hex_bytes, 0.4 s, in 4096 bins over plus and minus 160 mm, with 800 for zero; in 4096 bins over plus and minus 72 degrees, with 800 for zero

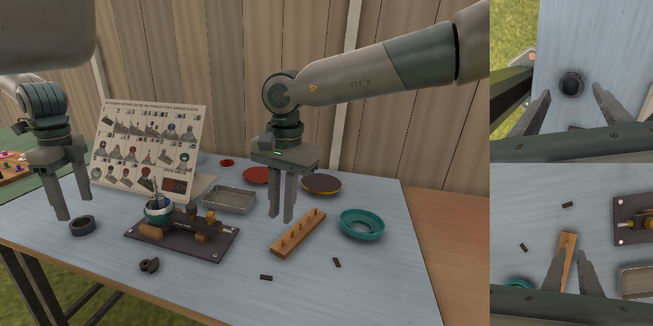R 71 337 462, 0 100 0, -79 0 61, 22. L -430 356 541, -2 100 -2, 4 2 100, 79. Base. Camera 431, -1 42 91, 100 2 0

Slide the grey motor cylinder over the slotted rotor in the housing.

7F079C914802805849CF57E87F79DF7F57F3963618800800800
